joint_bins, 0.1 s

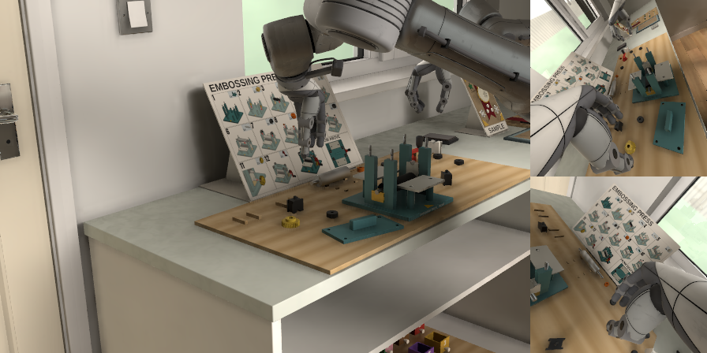R joints 76 73 -62 125 71 -69 54, 620 -207 946, -2 -1 -100, 94 35 -3, 32, tips 15 27 134, 25 75 135, 7 75 135, -11 75 131. L joints 118 87 -112 119 126 -42 -22, 569 279 956, 0 0 -100, -49 87 0, 62, tips 12 -12 134, 25 -90 136, 7 -90 135, -12 -90 131. Torso joints 556. Base. Camera -283 1229 1281, 69 -67 -29, -70 -71 -3

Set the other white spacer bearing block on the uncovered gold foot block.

130 129 123 126 125 126 140 77 128 128 128 128 128 128 128 128 128 128 128 128 128 128 128 128 128 128 128 151 128 128 128 128 128 128 128 128 128 128 128 128 128 128 128 128
